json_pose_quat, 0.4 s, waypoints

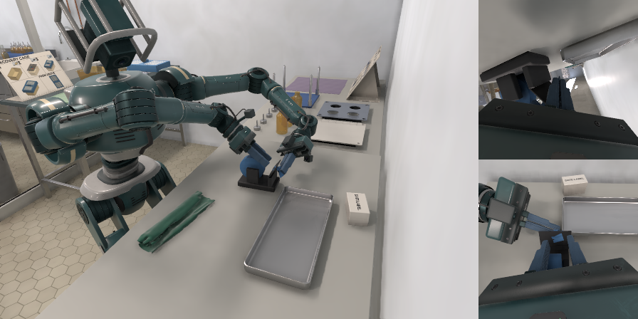R 450 204 978, 73 23 -64, 43 -89 17, 35. L 495 230 946, 11 -93 -36, 87 -9 48, 2. Base. Camera 933 -485 1440, -57 67 -48, 77 63 -5
{"right": {"position": [0.450, 0.204, 0.978], "rotation": [0.018, -0.874, -0.237, -0.423], "gripper": 0.035}, "left": {"position": [0.495, 0.230, 0.946], "rotation": [0.507, 0.696, 0.445, -0.248], "gripper": 0.002}, "base": [0.000, 0.000, 0.000]}

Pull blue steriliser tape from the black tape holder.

{"right": {"rotation": [0.017, -0.874, -0.239, -0.422]}, "left": {"position": [0.494, 0.230, 0.946], "rotation": [0.509, 0.696, 0.443, -0.245], "gripper": 0.004}}
